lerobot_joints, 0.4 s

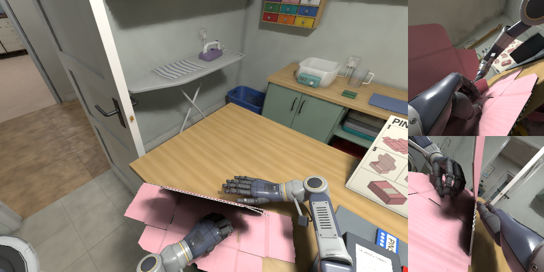R joints 8 33 -10 56 68 -88 -91, 515 -40 848, 1 43 -90, 2 90 43, 29, tips 53 104 74, 27 143 96, 4 153 102, -17 145 98, -40 123 85. L joints 1 -26 -6 99 107 -39 -116, 385 14 874, 59 -53 -61, -45 41 -79, 12, tips 15 -34 124, 21 -61 125, 4 -61 125, -12 -61 121, -27 -63 109. Torso joints 619. Base. Head 14 40. Camera 113 21 1490, 74 18 -65, 24 -97 0
{"right_j1.pos": 8.1, "right_j2.pos": 32.9, "right_j3.pos": -10.0, "right_j4.pos": 55.6, "right_j5.pos": 67.7, "right_j6.pos": -87.7, "right_j7.pos": -90.8, "right_grip.pos": 30, "right_thumb_x.pos": 53.3, "right_thumb_y.pos": 104.2, "right_thumb_z.pos": 73.6, "right_index_x.pos": 26.8, "right_index_y.pos": 143.4, "right_index_z.pos": 96.4, "right_middle_x.pos": 4.1, "right_middle_y.pos": 153.4, "right_middle_z.pos": 102.1, "right_ring_x.pos": -17.5, "right_ring_y.pos": 145.0, "right_ring_z.pos": 97.9, "right_little_x.pos": -40.1, "right_little_y.pos": 123.0, "right_little_z.pos": 85.1, "left_j1.pos": 0.7, "left_j2.pos": -26.2, "left_j3.pos": -6.4, "left_j4.pos": 99.3, "left_j5.pos": 107.4, "left_j6.pos": -39.1, "left_j7.pos": -116.1, "left_grip.pos": 13, "left_thumb_x.pos": 14.9, "left_thumb_y.pos": -33.7, "left_thumb_z.pos": 123.5, "left_index_x.pos": 21.1, "left_index_y.pos": -60.6, "left_index_z.pos": 125.2, "left_middle_x.pos": 4.0, "left_middle_y.pos": -61.0, "left_middle_z.pos": 125.3, "left_ring_x.pos": -12.5, "left_ring_y.pos": -61.5, "left_ring_z.pos": 121.4, "left_little_x.pos": -27.4, "left_little_y.pos": -63.1, "left_little_z.pos": 109.1, "t1.pos": 619.0, "forward.pos": 0.0, "left.pos": 0.0, "turn_left.pos": 0.0, "pan.pos": 14.0, "tilt.pos": 40.2}

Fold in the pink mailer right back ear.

{"right_j1.pos": 8.3, "right_j2.pos": 31.9, "right_j3.pos": -10.7, "right_j4.pos": 56.2, "right_j5.pos": 67.1, "right_j6.pos": -89.1, "right_j7.pos": -92.0, "right_grip.pos": 32, "right_thumb_x.pos": 59.5, "right_thumb_y.pos": 102.1, "right_thumb_z.pos": 74.3, "right_index_x.pos": 26.3, "right_index_y.pos": 143.6, "right_index_z.pos": 96.2, "right_middle_x.pos": 4.1, "right_middle_y.pos": 153.0, "right_middle_z.pos": 101.5, "right_ring_x.pos": -17.4, "right_ring_y.pos": 145.2, "right_ring_z.pos": 97.8, "right_little_x.pos": -40.1, "right_little_y.pos": 123.1, "right_little_z.pos": 85.0, "left_j1.pos": 1.0, "left_j2.pos": -25.8, "left_j3.pos": -6.7, "left_j4.pos": 97.9, "left_j5.pos": 107.8, "left_j6.pos": -39.1, "left_j7.pos": -117.1, "left_grip.pos": 41, "left_thumb_x.pos": 14.9, "left_thumb_y.pos": -6.5, "left_thumb_z.pos": 126.2, "left_index_x.pos": 21.1, "left_index_y.pos": -60.8, "left_index_z.pos": 125.2, "left_middle_x.pos": 4.1, "left_middle_y.pos": -60.9, "left_middle_z.pos": 125.6, "left_ring_x.pos": -12.5, "left_ring_y.pos": -61.2, "left_ring_z.pos": 121.4, "left_little_x.pos": -27.3, "left_little_y.pos": -63.7, "left_little_z.pos": 109.1, "t1.pos": 618.3, "forward.pos": 0.1, "left.pos": -0.1, "turn_left.pos": 0.0, "pan.pos": 14.0, "tilt.pos": 40.2}
